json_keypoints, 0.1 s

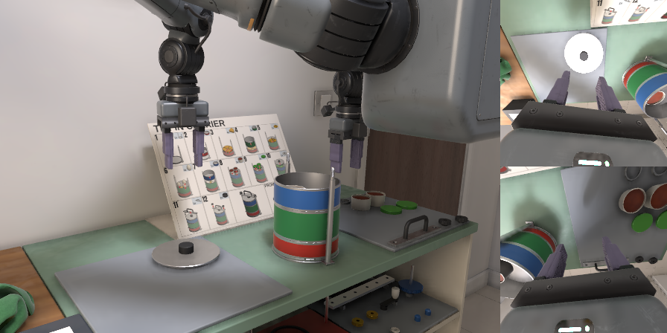R 360 -167 162, 0 0 -100, 5 -100 0, 68. L 419 266 216, 0 0 -100, -25 -97 0, 50. Base. Camera -370 693 414, 78 -59 -23, -60 -80 1
{"right": {"points": [360.2, -167.2, 282.4, 357.8, -123.1, 162.6, 361.8, -210.6, 162.3]}, "left": {"points": [418.2, 266.0, 336.5, 409.9, 231.9, 216.4, 427.5, 300.0, 216.5]}, "base": [0.0, 0.0, 0.000]}

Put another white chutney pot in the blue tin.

{"right": {"points": [367.7, -186.2, 274.9, 372.8, -141.2, 154.9, 362.7, -231.3, 154.9]}, "left": {"points": [418.1, 265.9, 336.6, 409.8, 231.9, 216.6, 427.4, 299.9, 216.7]}}
